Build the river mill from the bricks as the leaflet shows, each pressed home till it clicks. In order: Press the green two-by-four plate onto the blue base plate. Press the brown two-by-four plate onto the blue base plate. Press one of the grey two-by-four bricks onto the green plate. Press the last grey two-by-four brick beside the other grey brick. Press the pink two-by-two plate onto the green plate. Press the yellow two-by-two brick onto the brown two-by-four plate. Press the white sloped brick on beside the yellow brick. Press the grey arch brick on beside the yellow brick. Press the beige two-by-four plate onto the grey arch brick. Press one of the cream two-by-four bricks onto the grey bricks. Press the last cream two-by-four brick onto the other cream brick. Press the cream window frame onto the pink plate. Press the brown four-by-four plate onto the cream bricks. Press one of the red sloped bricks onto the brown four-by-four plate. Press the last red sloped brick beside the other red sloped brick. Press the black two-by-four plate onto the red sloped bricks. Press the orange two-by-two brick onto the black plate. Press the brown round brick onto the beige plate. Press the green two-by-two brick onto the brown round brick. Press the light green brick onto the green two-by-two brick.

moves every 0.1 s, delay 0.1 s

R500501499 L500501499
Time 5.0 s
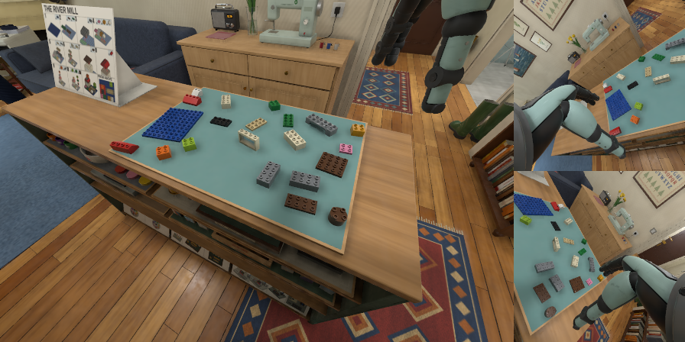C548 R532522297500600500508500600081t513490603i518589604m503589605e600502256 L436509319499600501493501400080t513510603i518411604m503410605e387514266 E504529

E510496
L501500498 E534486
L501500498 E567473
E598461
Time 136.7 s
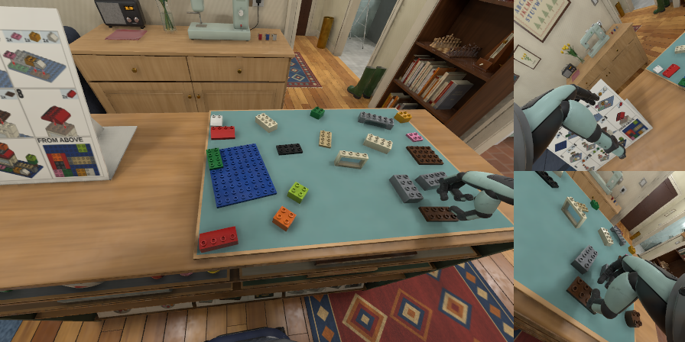C550 R597582297500600500500500600006t515526590i515553592m505537562e626528206 L418508304499600501514501401080t513510603i518411604m503410605e382513242 E491532

R500505496500499500500t499488500i499512499
R501505496
R501505497t499495500
R500506498
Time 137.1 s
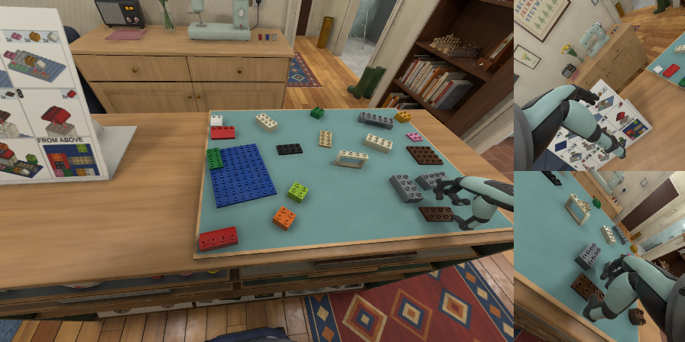C550 R597585295500600500499500600023t514515590i514564591m505537562e625528205 L418508304499600501514501401080t513510603i518411604m503410605e382513242 E491532

R500506499
R500505499t500499500
R500505499
R499504499
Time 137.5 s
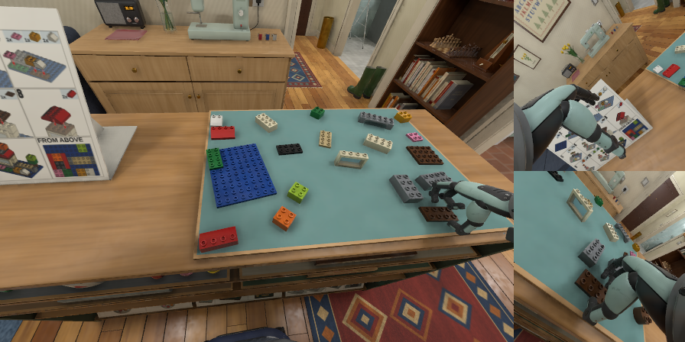C550 R597588295500600499499501600025t513513591i514565591m505537562e626528205 L418508304499600501514501401080t513510603i518411604m503410605e382513242 E491532

R499502499
R500501499
hold
hold
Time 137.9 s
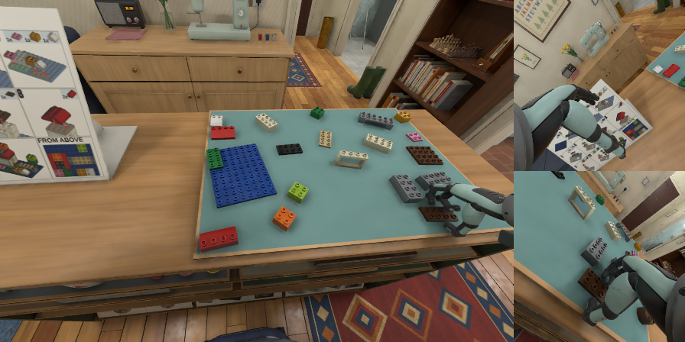C550 R597590295500600500499500600026t513513590i514566591m505537562e626528206 L418508304499600501514501401080t513510603i518411604m503410605e382513243 E491532

hold
Rt500503500i500498501
Rt500505500i500495501
hold
Ri500495500
Ri501495500
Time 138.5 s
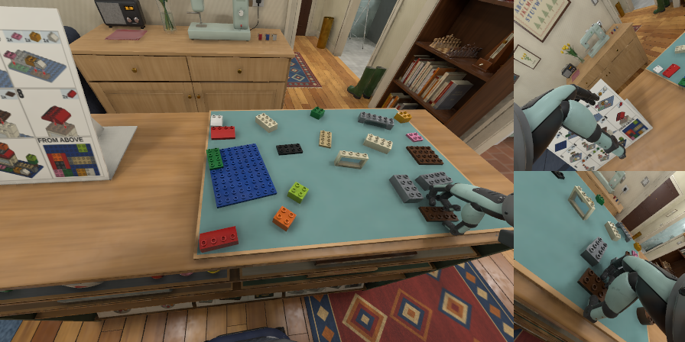C550 R597590295500600500499500600020t513517590i514562591m505537562e626528206 L418508304499600501514501401080t513510603i518411604m503410605e382513242 E491532

Rt501501500
Rt501502500
Rt501503500
Ri499500500
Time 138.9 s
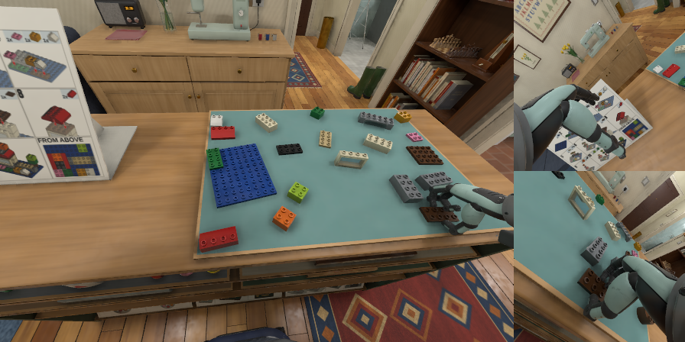C550 R597590295500600500499500600017t514518590i514558591m505537562e626528206 L418508304499600501514501401080t513510603i518411604m503410605e382513243 E491532

Ri500498500m500500499
Rt500503499i500496499m500500497
Rt500503499
R500497499i501495499m500500497e502503501
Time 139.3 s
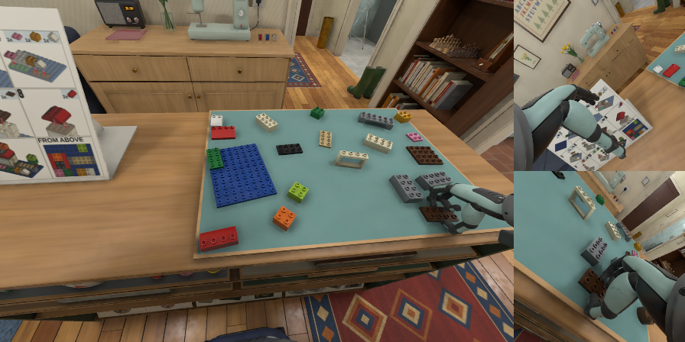C550 R597590295500600499499501600016t514519590i514558591m505537561e626528206 L418508304499600501514501401080t513510603i518411604m503410605e382513243 E491532

R501494499t500503499m500500497
R501492499
R500490499t500503499m500500497
R500489499t500503500
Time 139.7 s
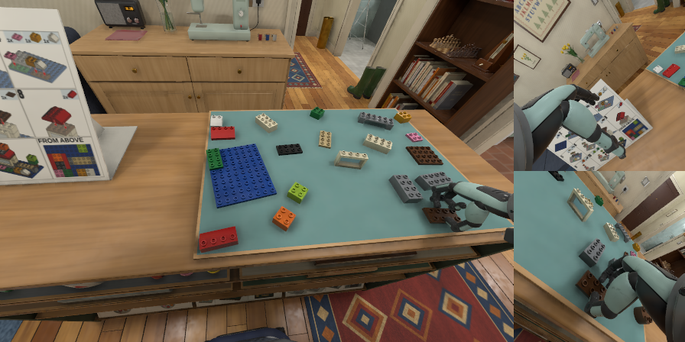C550 R597588295500600499499501600011t514522589i515554590m505537557e626529205 L418508304499600501514501401080t513510603i518411604m503410605e382513242 E491532

R500490499t500502500i500499500m500500498
R500492499
R500495499i500499501m500500501
R500497499t500500501m500500502
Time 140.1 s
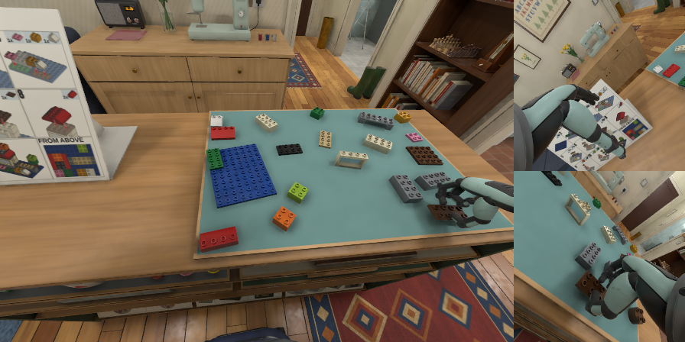C550 R597584295500600499499501600009t514523590i515553590m505537555e625529204 L418508304499600501514501401080t513510603i518411604m503410605e382513242 E491532

Rm500500503
Rm500500503
Ri499503500
Rt500499500m500500502
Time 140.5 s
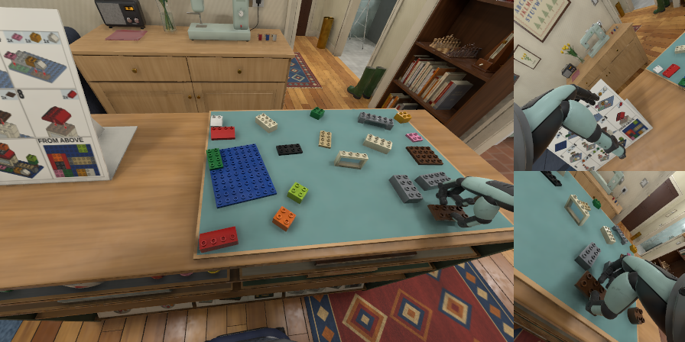C550 R597584295500600499499501600009t514523590i515553591m505537558e625529204 L418508304499600501514501401080t513510603i518411604m503410605e382513242 E491532

R499497501500501500500m500500502
R498495504500502500500i500502500m500500503
R498492506500504500500t500499500
R497490509500506500500
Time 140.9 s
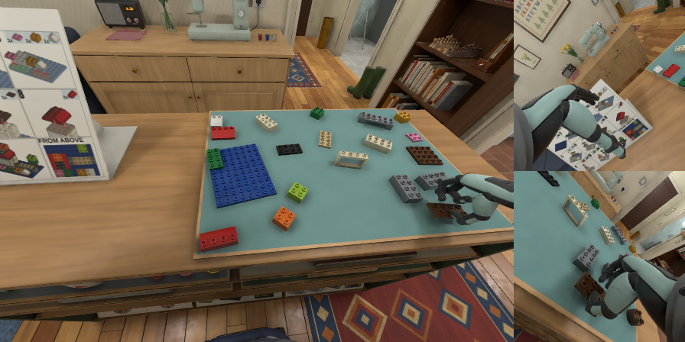C550 R597583297500600499502501600012t514522590i514556591m505536561e626528206 L418508304499600501514501401080t513510603i518411604m503410605e382513242 E491532

R495486513500507500500t500499500
R493484516500509500500e507499527
R491486517501511500500
R488488517501513500500
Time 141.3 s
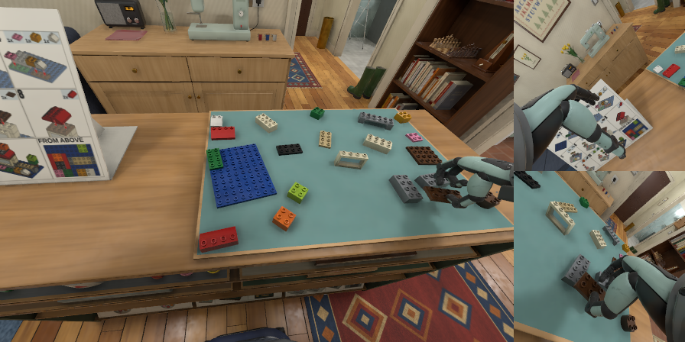C550 R594578303499600499514501599013t514522590i514557591m505537562e628527214 L418508304499600501514501401080t513510603i518411604m503410605e382513242 E491532

R483490516500515499500
R479492515500516499500
R478494515500516500500
R478494515501516500500
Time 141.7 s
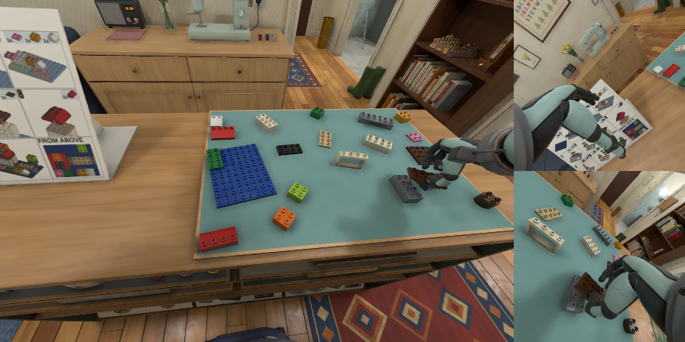C550 R587574310500600499536501593013t514521590i515557591m505537562e629526231 L418508304499600501514501401080t513510603i518411604m503410605e382513242 E491532

R478494514501516500500
R478494513500516500500t501501500
R475494510500516500500
R471495507500516499500
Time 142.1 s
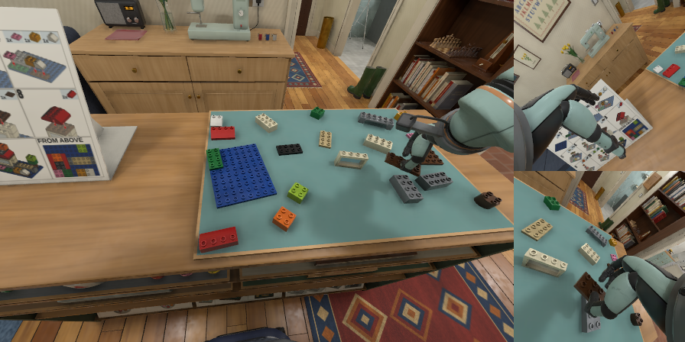C550 R577572317499600500558501581013t514522590i515557591m505537562e626527252 L418508304499600501514501401080t513510603i518411604m503410605e382513242 E491532

R467496503500514499500e474501549
R463497500500513500500
R462498499500513500500t499500500e465489541
R461499498500513500500e461483536
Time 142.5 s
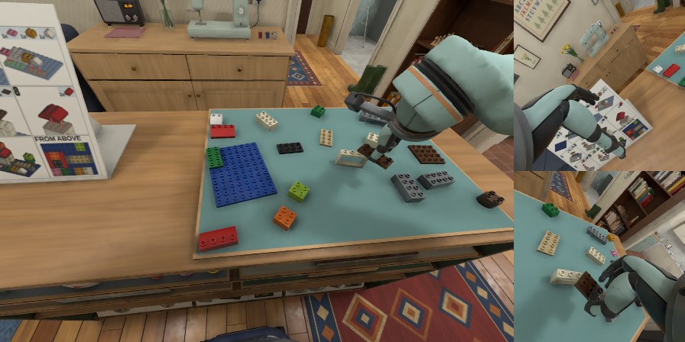C551 R562570318499600500574501567012t515522590i515557591m505537562e616527272 L418507304499600501514501401080t513510603i518411604m503410605e382512242 E491532

R461499497500513500500e458482532
R461499497500513500500
R462498499500512500500e456485523
R463500498500510500500e457485518
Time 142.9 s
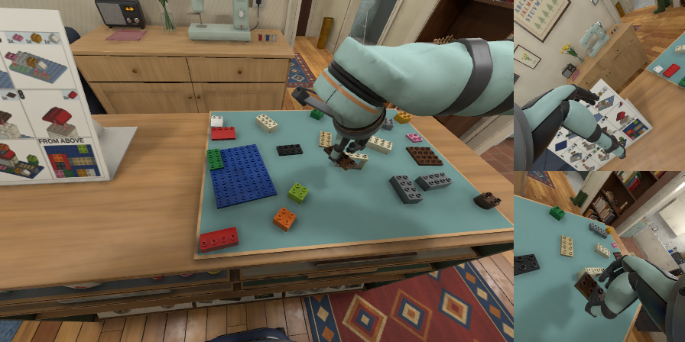C550 R544571318500600500586500550012t514522591i515557591m505537562e598520287 L418508304499600501514501401080t513510603i518411604m503410605e382513242 E491532

R463500496500507501500e459489515
R462499494500504501500e459491512
R462501493500503500500e459492510
R462501494500502501500e459493507
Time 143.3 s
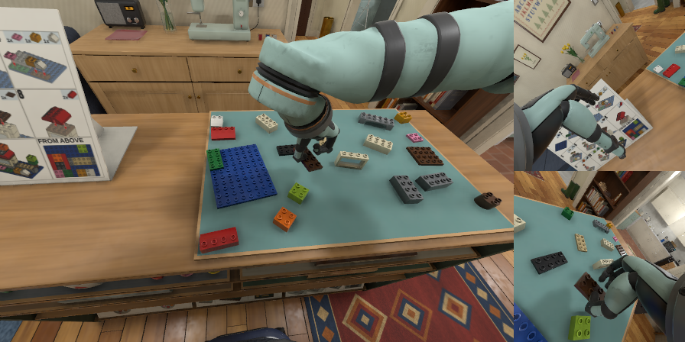C550 R527572317500600500591500541012t514522590i515557591m505537562e579514293 L418508304499600500514501401080t513510603i518411604m503410605e382512242 E491532

R462500494500502501500
R463502493500502501500
R464502493
R465504493500501501500
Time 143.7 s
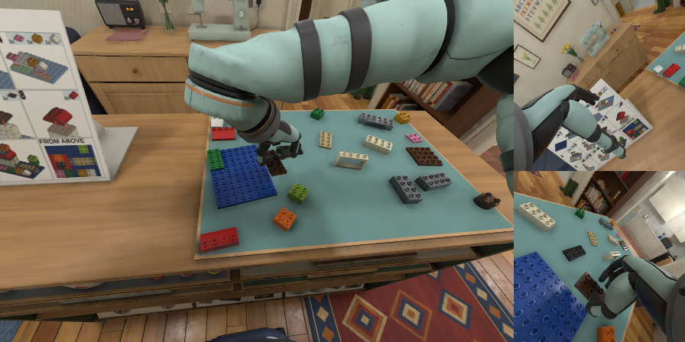C550 R510573315500600500592500538012t514522590i515557591m505537562e562512296 L418508304499600501514501401080t513510603i518411604m503410605e382513242 E491532

R468505493500502501500
R471506492501503501500e468504498
R475507492
R478507493500502500500
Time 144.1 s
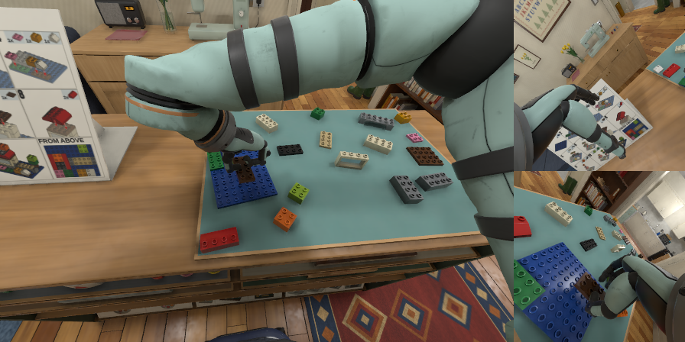C550 R496576311500600500594500535012t514522590i515557591m505537562e547514296 L418508304499600501514501401080t513510603i518411604m503410605e383513242 E491532

R481507495500502500500
R485507495500502501500
R489508496
R493508497
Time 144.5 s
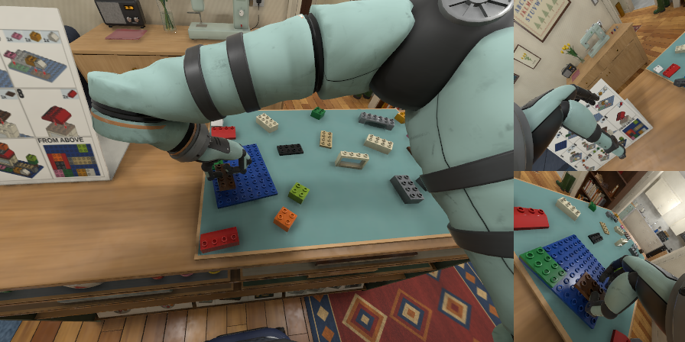C550 R488580309500600500595500532012t514522590i515557591m505537562e537517295 L419508304499600501514501401080t513510603i518411604m503410605e383513242 E491532

R496507498
R498506498
R500503498
R501500499
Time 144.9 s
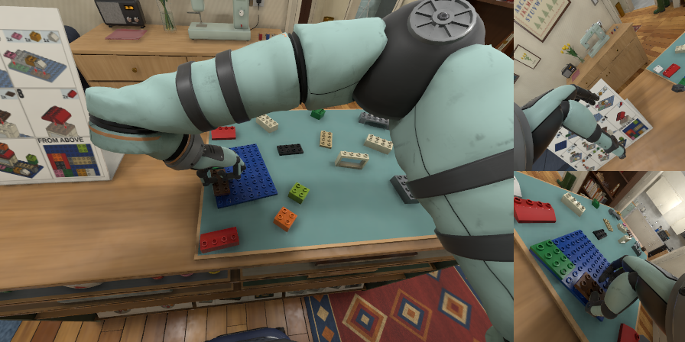C550 R485584309500600500595500532012t514522590i515557591m505537562e534520295 L419508304499600501514501401080t513510603i518411604m503410605e383513242 E491532

R501499499500501500500
R501499499
hold
hold
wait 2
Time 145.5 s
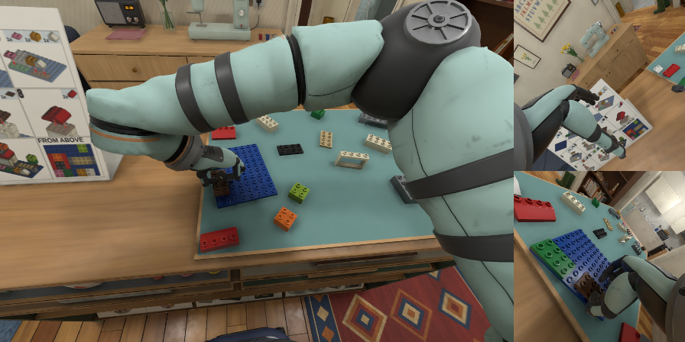C550 R485584309500600500595500531012t514522590i514557591m505537562e534520296 L419508304499600501514501401080t513510603i518411604m503410605e383513242 E491532

R502498499
hold
R502499499
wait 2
R501499499501499498500
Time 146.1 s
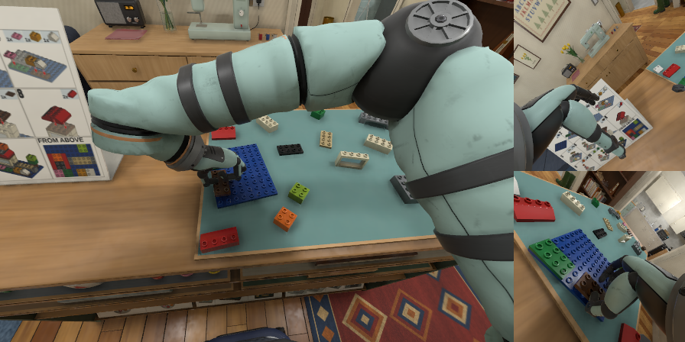C550 R486584309500600500595500531012t514522590i515557591m505537562e534520296 L419508304499600501514501401080t513510603i518411604m503410605e383513242 E491532

R501500499502499496500
R501501500503499495500
R500501500503499495500
R500501499502499495500
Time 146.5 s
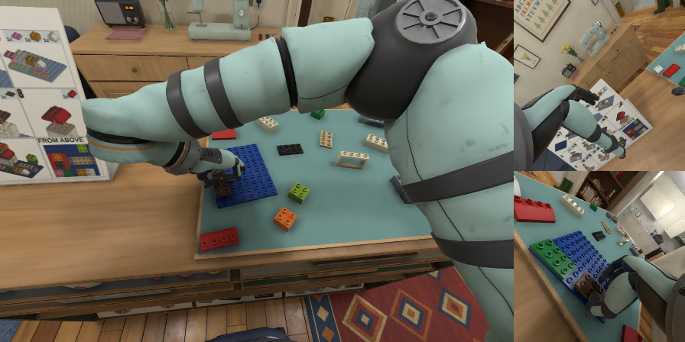C550 R486585309506600503594494533012t514522590i515557591m505537562e531519294 L419508304499600501514501401080t513510603i518411604m503410605e383513242 E491532

R501501499502499496500
R501500499502499497500
R501499499
hold
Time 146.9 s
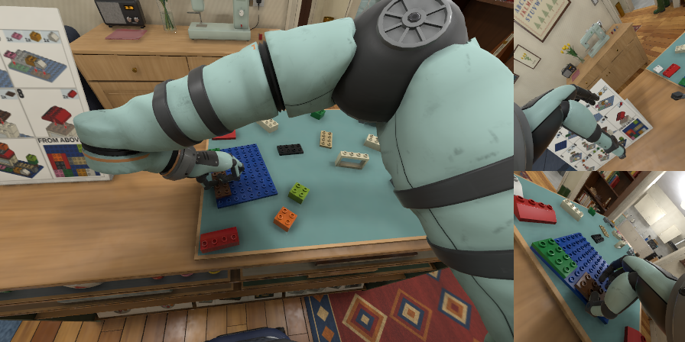C550 R486585309511599506593487534012t514522590i515557591m505537562e528519292 L419508304499600501514501401080t513510603i518411604m503410605e383513242 E491532

hold
hold
hold
hold
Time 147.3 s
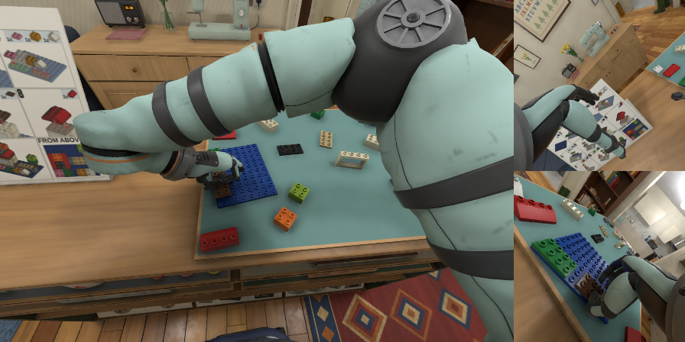C550 R486586309511599506593487534012t514522591i515557591m505537562e528519292 L419508304499600501514501401080t513510603i518411604m503410605e383513242 E491532

hold
hold
hold
hold
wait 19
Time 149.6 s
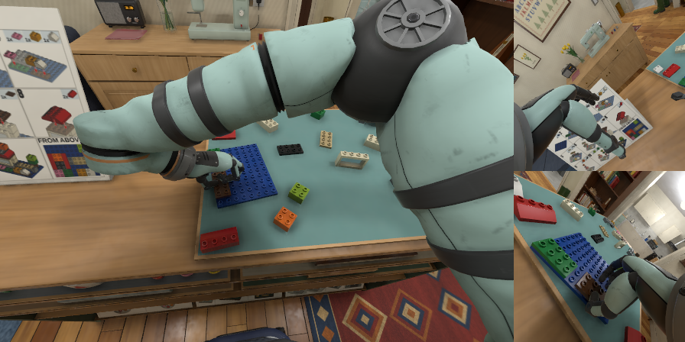C550 R486586309511599506593487534012t514522591i515557591m505537562e528519292 L419508304499600501514501401080t513510603i518411604m503410605e383513242 E491532

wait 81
R501499499
R501500499499500500500
R502501499
R502501499
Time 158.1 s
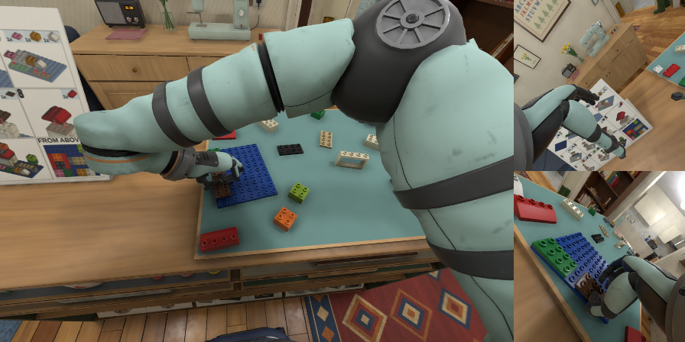C550 R486586309512599505593488534012t514522590i515557591m505537562e527519292 L419508304499600501514501401080t513510603i518411604m503410605e383513242 E491532

R501501499500499500500
hold
R501500500499499501500
hold
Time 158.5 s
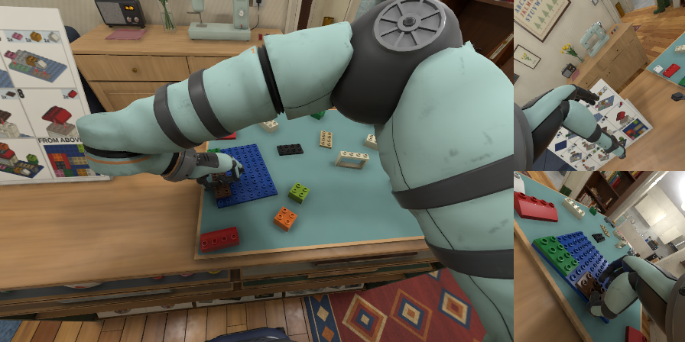C550 R486586309512599505593488535012t514523590i515557591m505537562e528519293 L419508304499600501514501401080t513510603i518411604m503410605e383513242 E491532

R501500500500500500500
hold
hold
R502501499
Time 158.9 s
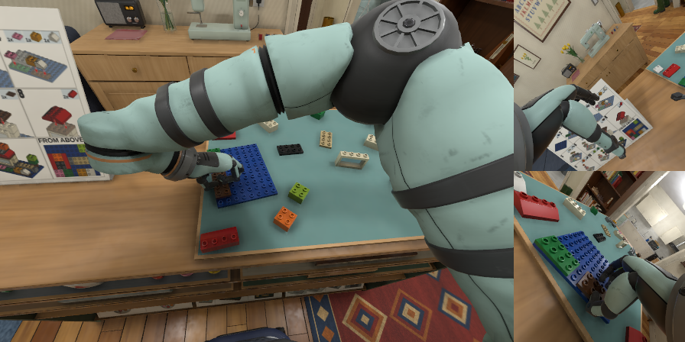C550 R486587309511599504593488535012t514523590i515557591m505537562e528520293 L419508304499600501514501401080t513510603i518411604m503410605e383513242 E491532

hold
R502502499
R501502500
R501502500
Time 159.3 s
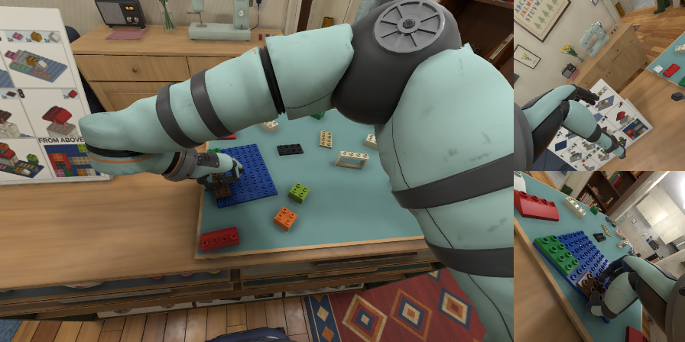C550 R486587309511599504593489535011t514523589i515557591m505537562e528520293 L419508304499600501514501401080t513510603i518411604m503410605e383513242 E491532

hold
Rt501498502
hold
hold
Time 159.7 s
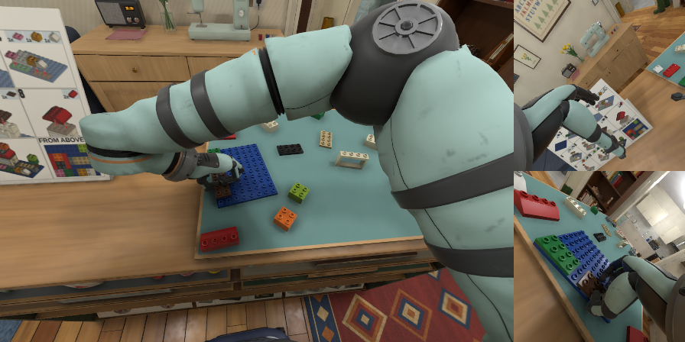C550 R486587310511599504593489535011t514524589i515557591m505537562e528520293 L419508304499600501514501401080t513510603i518411604m503410605e383513242 E491532

hold
R501500500t500493503i499506500
R501499500t500492502i499507500
R502497499t500492502e500503501
R501496499t500493501
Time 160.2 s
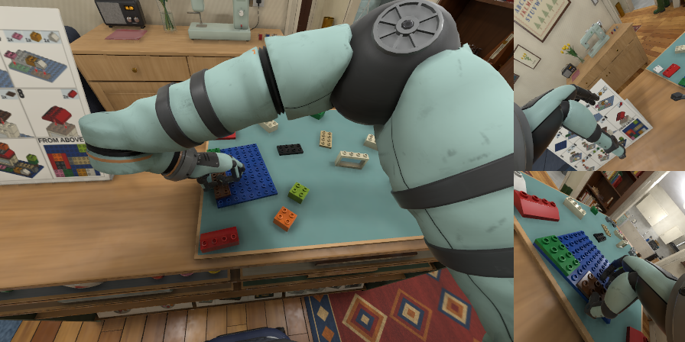C550 R486587310511599504593489535018t514519590i514562591m505537562e528520293 L419508304499600501514501401080t513510603i518411604m503410605e383513242 E491532

R501495499
R501494499t500499500
R501493499
R501494498
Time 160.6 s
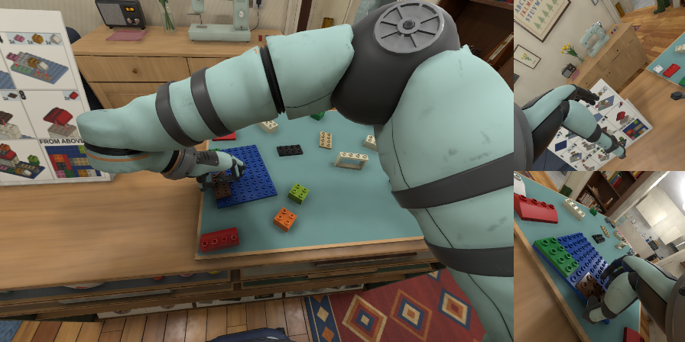C550 R486586310511599504593488535023t514514591i514564591m505537562e528520293 L419508304499600501514501401080t513510603i518411604m503410605e383513242 E491532

hold
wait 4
R501498499
hold
hold
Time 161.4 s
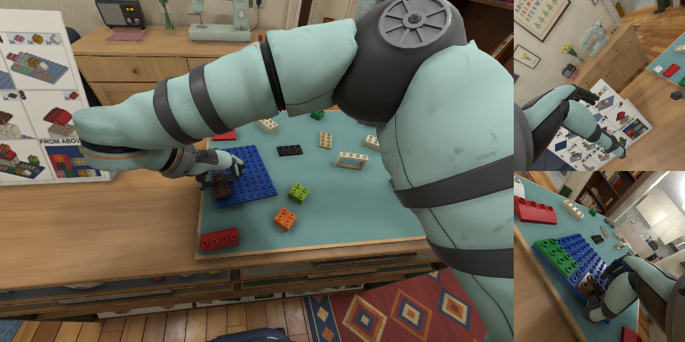C550 R486585309511599504593488535023t514515591i514564591m505537562e528519293 L419508304499600501514501401080t513510603i518411604m503410605e383513242 E491532

R501500500499500503500
R501502500498500506500
R502503500498500506500
R502502499498500506500
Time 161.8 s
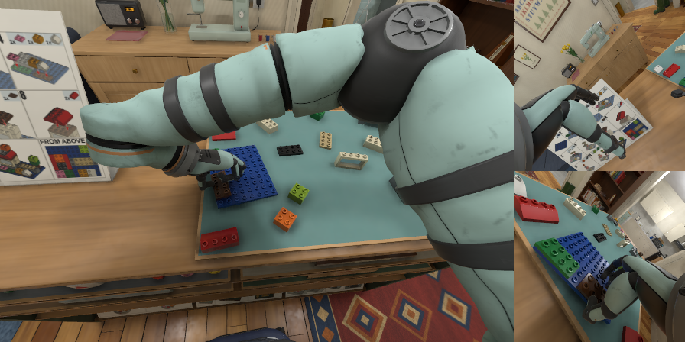C550 R485585310507600502593493535023t514515591i514564591m505537562e530520294 L419508304499600501514501401080t513510603i518411604m503410605e383513242 E491532

R502502499498500507500
R502502499498500506500
R502501499498500504500
hold
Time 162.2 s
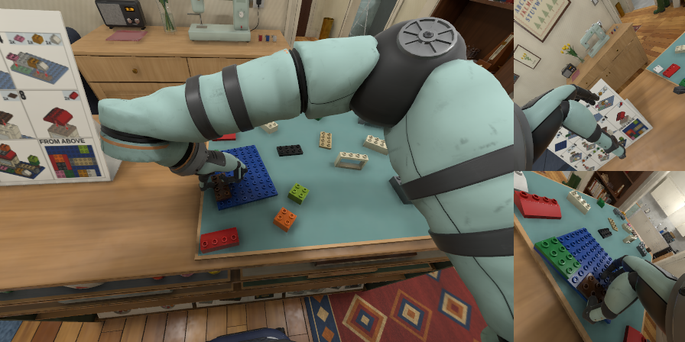C550 R485587310497600499593503535023t514515591i514564591m505537562e535523297 L419508304499600501514501401080t513510603i518411604m503410605e382513242 E491532

R501499499499500501500
R501499499500500501500
hold
R501498499
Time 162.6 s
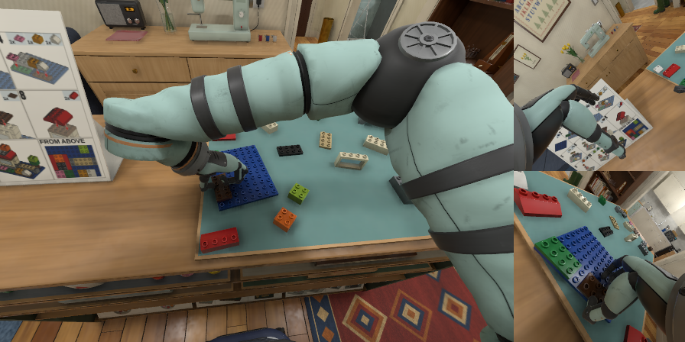C550 R485587309496600498593505535023t514515591i514564591m505537562e536524298 L418508304499600501514501401080t513510603i518411604m503410605e383513242 E491532

Rt499497500i499503500
Rt498495500i499505500
Rt499495500
hold
hold
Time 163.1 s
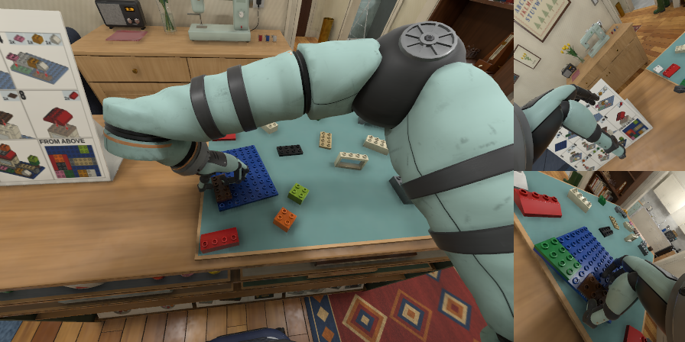C550 R485587309496600498593505535030t513510591i513569591m505537562e536524298 L418508304499600501514501401080t513510603i518411604m503410605e383513242 E491532

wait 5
R501495500
R501490500500499500500
R501487498500496500500
R501487496501493499500
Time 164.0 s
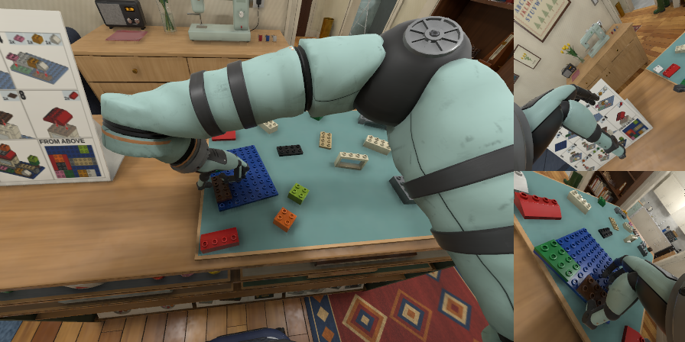C550 R485585310496600498593505536031t513509591i513569591m505537562e536522297 L418508304499600501514501401080t513510603i518411604m503410605e383513242 E491532

R501488496501490498500
R500490496501488498500
R500492496501489499500
R500493497501491499500
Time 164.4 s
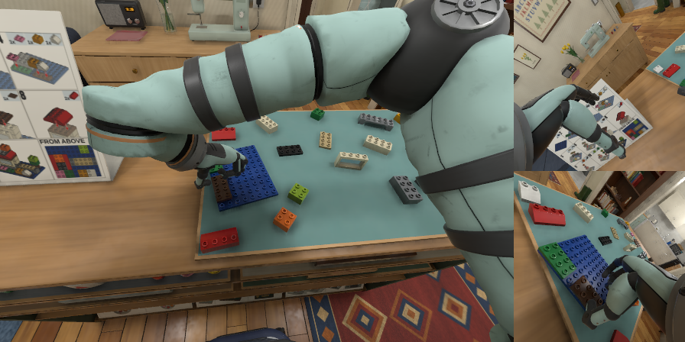C550 R485581308498600499587502549031t513509591i513569591m505537562e537517296 L418508304499600501514501401080t513510603i518411604m503410605e382513242 E491532

R501495498501494499500
R501497499
R501498499500499500500
hold
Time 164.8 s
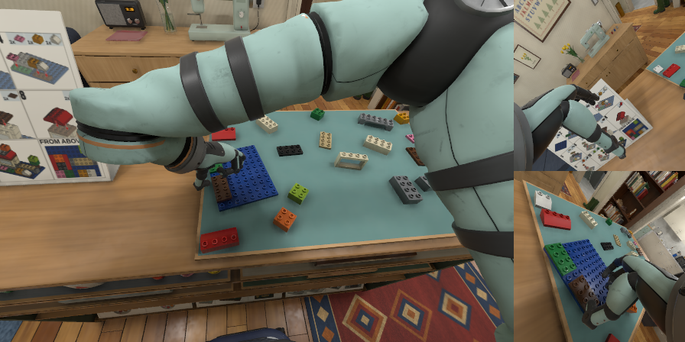C550 R485579308500600500582500557031t513509591i513569591m505537562e537515295 L418508304499600501514501401080t513510603i518411604m503410605e383513242 E491532

hold
hold
Rt501499503i500503504m500500504
Rt503494509i501509511m499504519
Rt500487512i502516512m498524537
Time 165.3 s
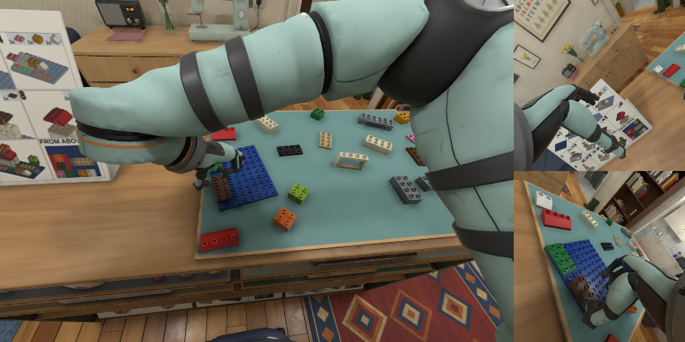C550 R485579308500600500582500557032t513509592i513571594m505536564e537515295 L418508304499600501514501401080t513510603i518411604m503410605e383513242 E491532

Rt498483510i503514509m498544538
Rt499487505i505510503m499545525
Rt500492500m500529509
Rt500497499m500517500
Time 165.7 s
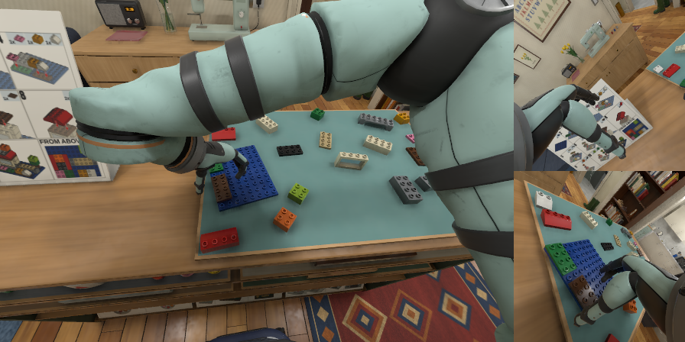C550 R485579308500600500582500557079t513492604i516588604m503578606e537515295 L418508304499600501514501401080t513510603i518411604m503410605e382513242 E491532

Rm500509499
hold
hold
hold
hold
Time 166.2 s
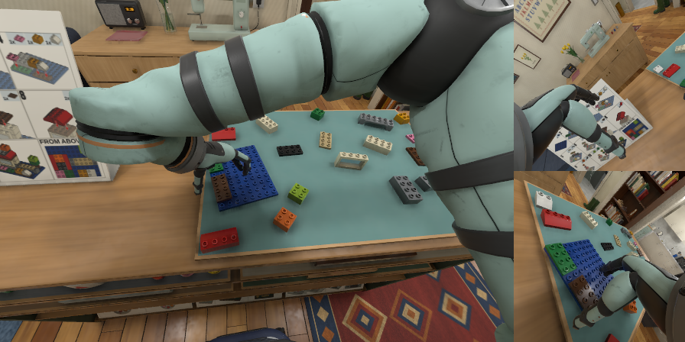C550 R485579308500600500582500557081t513490603i518588605m503590605e537515295 L418508304499600501514501401080t513510603i518411604m503410605e382513242 E491532

R501498499500497500500t500508501i500497501m500496500
R501498499500493500500t500514501i500491501m500491500e503504503
R501498499500489500500t500516501i500488501m500488500
R501499499500486500500t500514500i500490499m500488500
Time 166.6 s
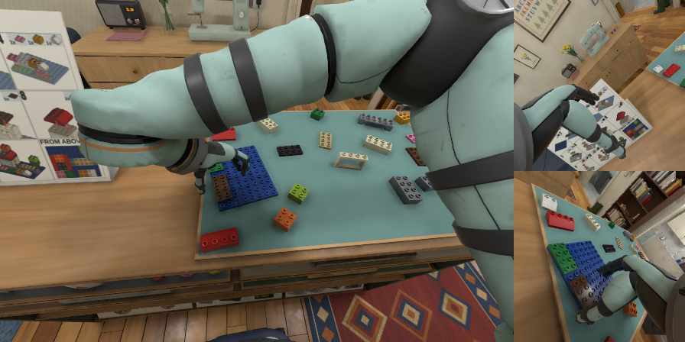C550 R485579308500600500578500563072t513499604i518582606m503584605e538516295 L418509304499600501514501401080t513510603i518411604m503410605e383513242 E491532

R501499499500483500500t500513500i500491499m500488500
R502498499500482501500t500507500i500490500m500488500
R502498499500481501500t500503500i500496500m500492500
R501499499500481500500t500509499i500494500m500499500
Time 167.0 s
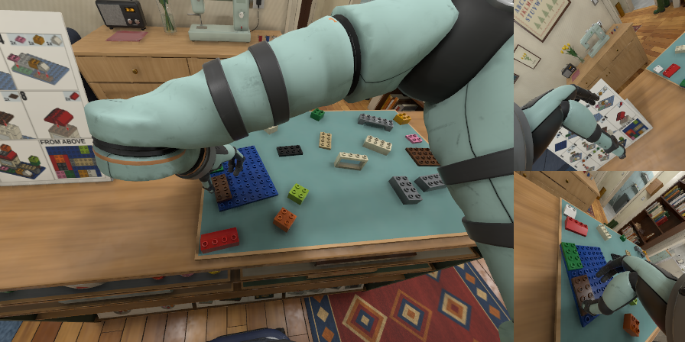C550 R485579308499600500559501581045t513512604i518570605m503569605e542515296 L418509304499600501514501401080t513510603i518411604m503410605e382513242 E491532

R501498499500481500500t500501500i500498500m500498500
R501498499500482500500t500499500i500498500
R501498499500482500500t501509499i500492499m500494499
R501498499500481500500t500500501i500498500m500498500
